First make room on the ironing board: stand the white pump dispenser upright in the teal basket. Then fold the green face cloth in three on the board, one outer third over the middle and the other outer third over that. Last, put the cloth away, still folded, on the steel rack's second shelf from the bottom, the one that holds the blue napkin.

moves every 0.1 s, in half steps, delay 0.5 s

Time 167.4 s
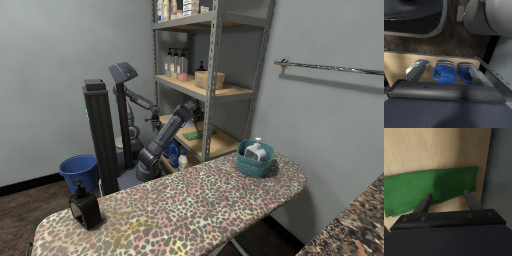C524 R525654596533592520579461548080e488591509 L428682614500600500447500585110e365581595

R442496466502500496500
R442496466
R441494464
R440494462
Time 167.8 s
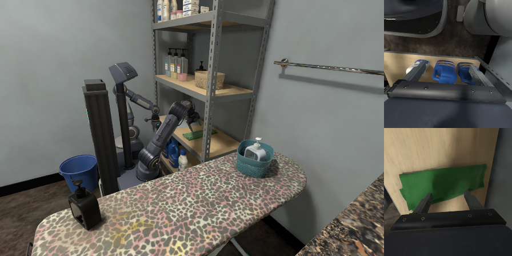C524 R515653590535591521578459548080e484587502 L428682614500600500447500585110e365581595

R440494462498500504500
R440494462495500508500
R442492461495500508500
R444492460495500508500
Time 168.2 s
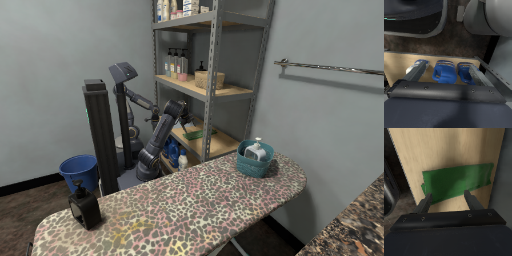C524 R501652582537590523577457547080e476581492 L428682614500600500447500585110e365581595

R445492459495500508500
R446490461494498509500
R445486459493496512500
R448484460491494513500
